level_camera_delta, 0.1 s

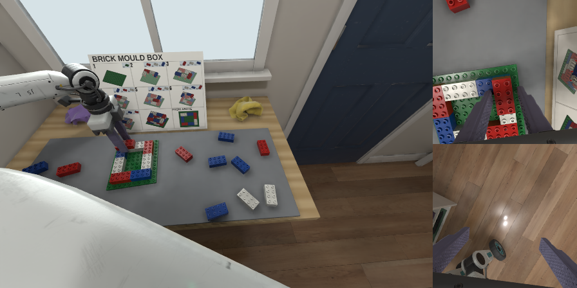R 539 409 -77, 0 100 0, 39 0 -92, 128. L -340 480 391, 0 100 0, -17 0 99, 45. Base. Head 22 51. Camera 530, 0 78 63, 100 0 0

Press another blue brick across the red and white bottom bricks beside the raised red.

R500500500 L500493500 B500500500 E499500
